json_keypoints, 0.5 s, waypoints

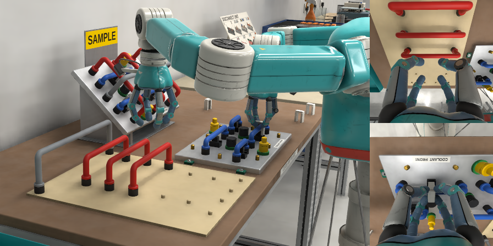R 328 -46 63, 0 0 -100, 70 71 0, 16, tips 0 -14 121, 15 0 122, 0 15 122, -16 0 122. L 469 348 147, 0 0 -100, 71 -70 0, 41, tips 0 27 123, 28 0 123, 0 -28 123, -28 0 123. Base. Camera -67 1396 477, 38 -88 -27, -91 -41 3
{"right": {"points": [327.4, -46.4, 183.2, 315.2, -59.0, 63.2, 340.3, -33.8, 63.2], "thumb": [0.0, -13.9, 121.1], "index": [15.3, 0.0, 121.6], "middle": [0.0, 15.1, 121.9], "ring": [-15.6, 0.0, 121.6]}, "left": {"points": [469.1, 347.3, 266.9, 490.8, 326.0, 146.8, 447.2, 369.2, 147.0], "thumb": [0.0, 27.1, 123.1], "index": [27.6, 0.0, 123.2], "middle": [0.0, -27.6, 123.2], "ring": [-27.8, 0.0, 122.9]}, "base": [0.0, 0.0, 0.000]}

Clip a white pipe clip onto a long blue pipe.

{"right": {"points": [327.1, -46.7, 177.4, 320.2, -54.2, 57.4, 334.9, -39.4, 57.4], "thumb": [0.0, 7.1, 107.2], "index": [-15.7, 1.0, 97.7], "middle": [0.0, -16.5, 97.5], "ring": [15.4, 0.0, 98.6]}, "left": {"points": [468.6, 347.2, 266.4, 490.3, 325.9, 146.4, 446.7, 369.2, 146.5], "thumb": [0.0, 27.2, 123.0], "index": [27.7, 0.0, 123.1], "middle": [0.0, -27.8, 123.1], "ring": [-27.9, 0.0, 122.9]}}
